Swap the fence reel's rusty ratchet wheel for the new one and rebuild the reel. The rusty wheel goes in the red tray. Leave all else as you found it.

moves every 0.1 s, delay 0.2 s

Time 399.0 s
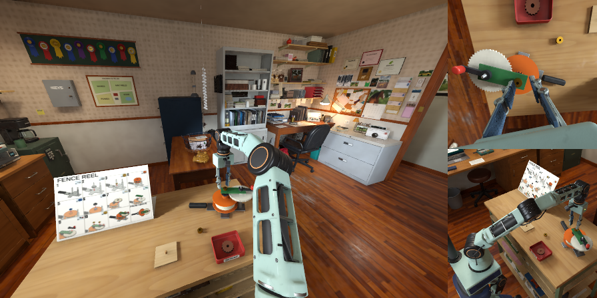C523 R498624421500600500414500449038e531548340

R478506472500482500500
R478508471499482500500
R478510471499482500500
R479513471500482500500e503493493
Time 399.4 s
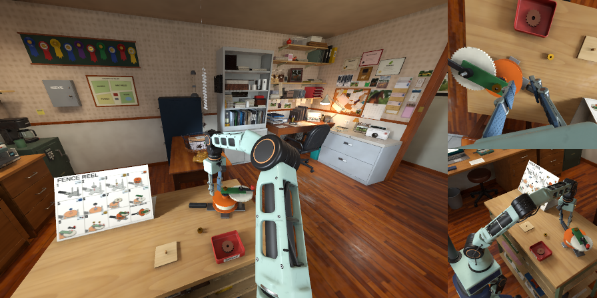C523 R488625409500600501432501427038e531540334

R481516472500482500500
R482519474499482501500
R483521476499482501500
R485524479499482500500
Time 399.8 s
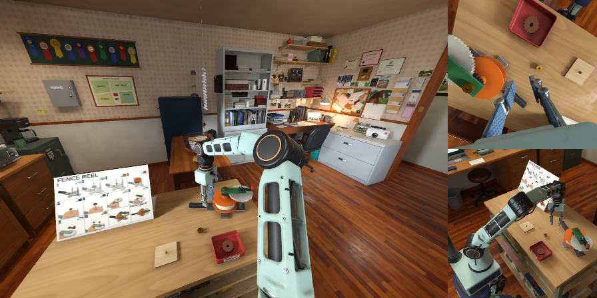C523 R479631396500600501454501411038e532537331

R485526482500482500500
R487531484500482500500
R490536486500483500500e501514513
R494534492500488500500e501516513
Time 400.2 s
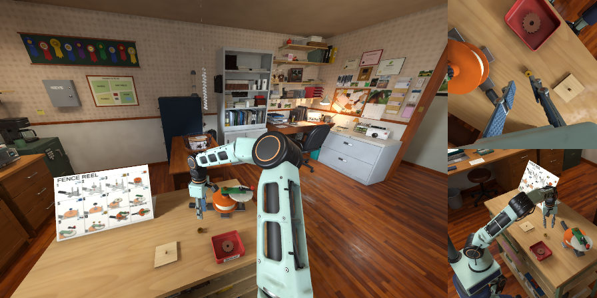C523 R472642388500600501480501402038e532537332

R497530496500492501500e500514511
R499523498500495501500
R499517499500497500500
R499509499
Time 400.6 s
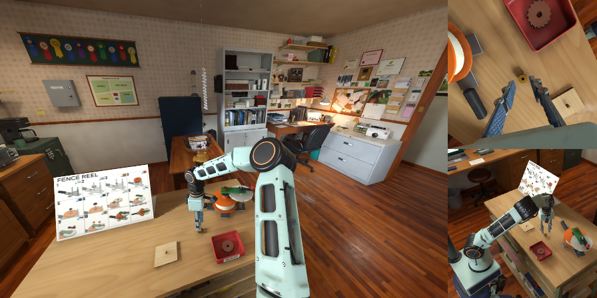C523 R470656384500600500497500400038e531543337

hold
hold
hold
hold
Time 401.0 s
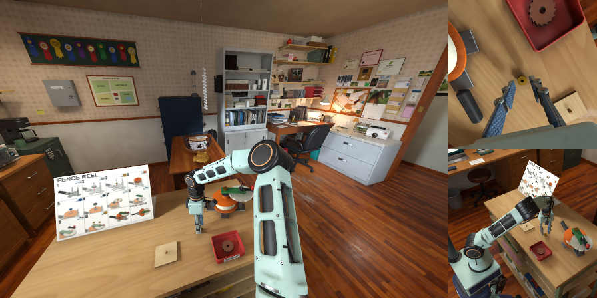C523 R470659384500600500499500400038e531545339

R500505500
R500510500
R500512500
R500511500
R500507500
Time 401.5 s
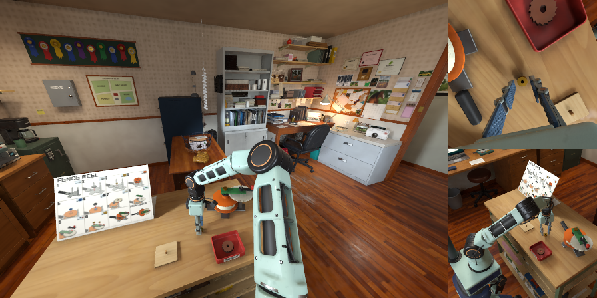C523 R470661384500600500499500400038e530546339

hold
hold
R500500500500500500475
R500500500
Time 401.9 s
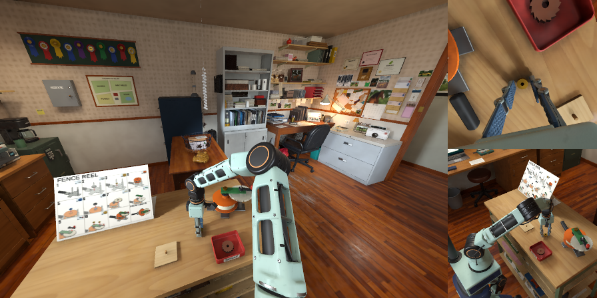C523 R470664384500600500498500400038e530548340

hold
hold
hold
hold
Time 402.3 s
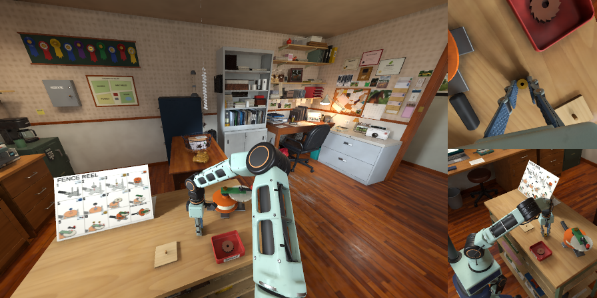C523 R470665384500600500498500400026e530548340

hold
hold
R500489500500498500500
R500478501500496500500
R500465501500494500500
